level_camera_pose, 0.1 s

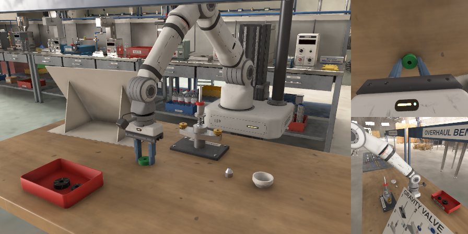R -100 406 815, 0 100 0, -86 0 51, 40. Base. Camera 420, 0 31 95, 100 1 0
R475602454500600500414500551040 B500500500

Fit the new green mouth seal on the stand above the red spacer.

R475601454500600500414500551036
